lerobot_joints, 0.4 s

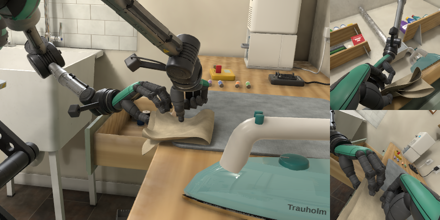R joints 115 7 -141 72 -161 -34 -98, 537 84 195, 1 22 -97, 3 97 22, 0, tips 21 44 80, 17 48 125, 6 44 74, -10 40 67, -22 39 60. L joints 3 42 -38 116 77 28 -49, 483 79 199, 83 -38 -42, -38 17 -91, 23, tips 15 -28 124, 21 -66 125, 4 -66 125, -13 -66 121, -28 -68 109. Torso joints 245. Camera 607 -720 471, -13 94 -31, 99 15 3
{"right_j1.pos": 114.6, "right_j2.pos": 6.5, "right_j3.pos": -141.0, "right_j4.pos": 71.9, "right_j5.pos": -161.1, "right_j6.pos": -34.3, "right_j7.pos": -98.2, "right_grip.pos": 0, "right_thumb_x.pos": 21.1, "right_thumb_y.pos": 44.1, "right_thumb_z.pos": 80.5, "right_index_x.pos": 17.2, "right_index_y.pos": 48.0, "right_index_z.pos": 124.5, "right_middle_x.pos": 6.1, "right_middle_y.pos": 43.8, "right_middle_z.pos": 74.2, "right_ring_x.pos": -10.0, "right_ring_y.pos": 40.0, "right_ring_z.pos": 66.5, "right_little_x.pos": -22.1, "right_little_y.pos": 38.8, "right_little_z.pos": 59.7, "left_j1.pos": 2.8, "left_j2.pos": 42.4, "left_j3.pos": -38.5, "left_j4.pos": 116.0, "left_j5.pos": 77.3, "left_j6.pos": 27.9, "left_j7.pos": -49.4, "left_grip.pos": 24, "left_thumb_x.pos": 15.4, "left_thumb_y.pos": -27.8, "left_thumb_z.pos": 124.4, "left_index_x.pos": 21.1, "left_index_y.pos": -66.1, "left_index_z.pos": 125.5, "left_middle_x.pos": 4.3, "left_middle_y.pos": -66.2, "left_middle_z.pos": 125.2, "left_ring_x.pos": -13.0, "left_ring_y.pos": -66.2, "left_ring_z.pos": 121.3, "left_little_x.pos": -27.7, "left_little_y.pos": -68.3, "left_little_z.pos": 109.3, "t1.pos": 244.5}

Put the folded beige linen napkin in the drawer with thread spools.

{"right_j1.pos": 114.5, "right_j2.pos": 6.4, "right_j3.pos": -141.1, "right_j4.pos": 71.7, "right_j5.pos": -161.1, "right_j6.pos": -34.4, "right_j7.pos": -98.2, "right_grip.pos": 0, "right_thumb_x.pos": 21.1, "right_thumb_y.pos": 44.0, "right_thumb_z.pos": 80.5, "right_index_x.pos": 16.2, "right_index_y.pos": 52.5, "right_index_z.pos": 125.6, "right_middle_x.pos": 6.1, "right_middle_y.pos": 43.8, "right_middle_z.pos": 74.1, "right_ring_x.pos": -9.8, "right_ring_y.pos": 39.8, "right_ring_z.pos": 67.1, "right_little_x.pos": -22.1, "right_little_y.pos": 38.8, "right_little_z.pos": 59.6, "left_j1.pos": 3.2, "left_j2.pos": 42.7, "left_j3.pos": -38.4, "left_j4.pos": 115.6, "left_j5.pos": 77.0, "left_j6.pos": 27.9, "left_j7.pos": -48.5, "left_grip.pos": 24, "left_thumb_x.pos": 15.5, "left_thumb_y.pos": -27.2, "left_thumb_z.pos": 124.5, "left_index_x.pos": 21.2, "left_index_y.pos": -66.0, "left_index_z.pos": 125.5, "left_middle_x.pos": 4.3, "left_middle_y.pos": -66.0, "left_middle_z.pos": 125.6, "left_ring_x.pos": -13.0, "left_ring_y.pos": -65.7, "left_ring_z.pos": 121.4, "left_little_x.pos": -27.9, "left_little_y.pos": -68.5, "left_little_z.pos": 109.6, "t1.pos": 244.5}
